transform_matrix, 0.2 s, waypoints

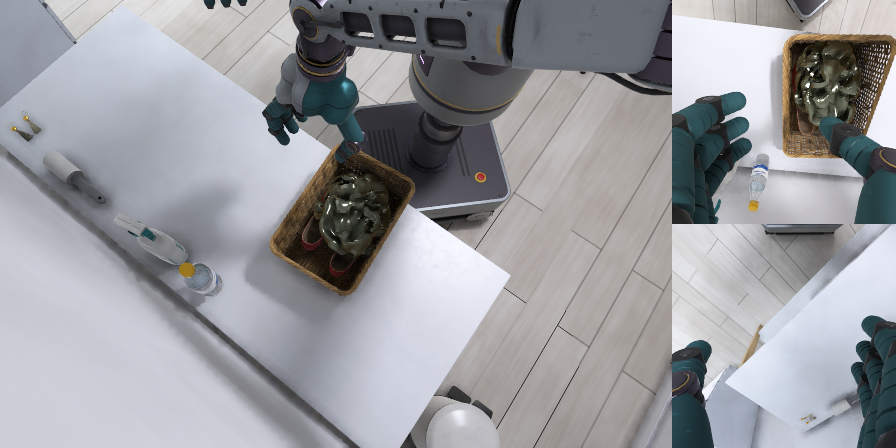R 671 -117 1192, 0 0 -100, 0 100 0, 202, tips 0 -119 232, 37 116 235, 0 116 235, -37 116 235. L 504 337 1107, 7 5 -100, -78 63 -2, 99, tips 0 65 232, 37 -63 235, 0 -63 235, -37 -62 234. Camera 531 804 1940, -5 -30 -95, -99 13 1
right matrix: -1.000 0.000 -0.001 0.671 0.000 1.000 -0.003 -0.117 0.001 -0.003 -1.000 1.192; gripper: 0.202; thumb: 0.000 -0.119 0.232; index: 0.037 0.116 0.235; middle: 0.000 0.116 0.235; ring: -0.037 0.116 0.235
left matrix: -0.628 -0.776 0.066 0.504 -0.774 0.631 0.046 0.337 -0.078 -0.022 -0.997 1.107; gripper: 0.099; thumb: 0.000 0.065 0.232; index: 0.037 -0.063 0.235; middle: 0.000 -0.063 0.235; ring: -0.037 -0.062 0.234

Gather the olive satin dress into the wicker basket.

right matrix: -1.000 0.000 0.000 0.670 0.000 1.000 -0.001 -0.117 0.000 -0.001 -1.000 1.193
left matrix: -0.628 -0.774 0.083 0.527 -0.773 0.633 0.046 0.323 -0.088 -0.035 -0.995 1.129; gripper: 0.100; thumb: 0.000 0.066 0.232; ring: -0.037 -0.063 0.234
